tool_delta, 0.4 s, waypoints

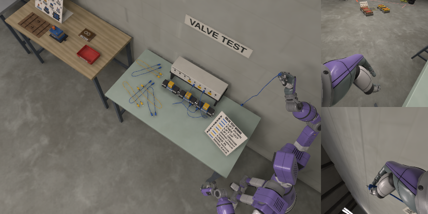R 725 1197 744, -85 -42 30, 47 -37 80, 1, tips 15 35 124, 16 58 125, 7 45 62, -10 43 56. L 400 2015 234, 9 79 61, 80 -42 42, 13, tips 15 -27 124, 15 -67 125, 6 -43 74, -10 -40 66. Base. Camera 2198, 2 91 41, 100 -2 0

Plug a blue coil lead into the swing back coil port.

R500500500500500500499t503522492i504478490m500500500r500500500 L500500500t500500500i500500500m500499500r500500500 B500500500
